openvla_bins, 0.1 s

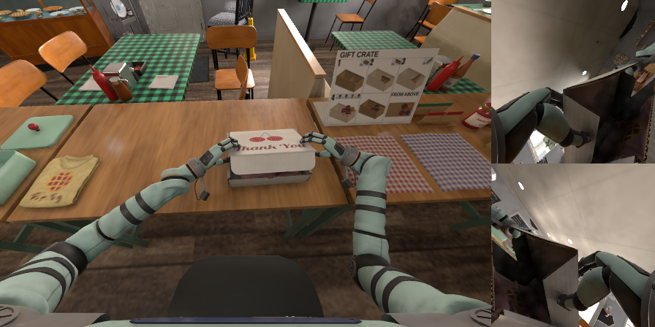R 203 -57 555, -74 -5 67, -45 -70 -55, 36, tips 12 15 104, 17 64 105, 4 63 105. L -39 -38 542, 67 -15 73, -39 76 52, 40, tips 13 -13 105, 17 -66 105, 3 -66 105. Base. Head 0 47. Camera 542, 0 -57 -82

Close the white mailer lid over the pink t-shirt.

130 128 128 128 128 128 118 128 127 128 128 129 128 128 128 128 127 127 128 128 123 135 118 128 128 128 128 128 128 128 128 128 128 128 128 128 128
